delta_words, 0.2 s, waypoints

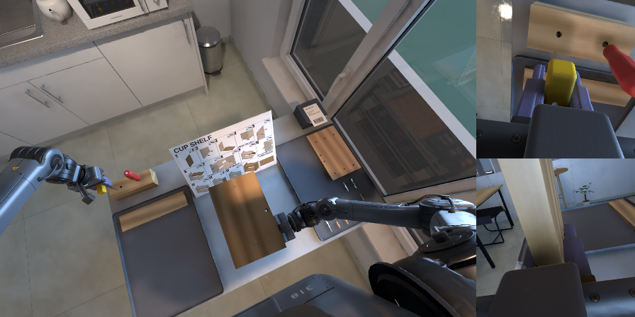R 69 770 -28, -93 -2 -36, -36 0 93, 20. L -512 773 160, 0 100 0, 91 0 41, 26. Base. Camera 965, 0 94 33, 100 0 0

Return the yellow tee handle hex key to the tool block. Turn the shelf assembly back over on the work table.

R right 3 near 5 ccw 1 tipright 1 close 20 L right 0 tipaway 0 close 26 B505502500
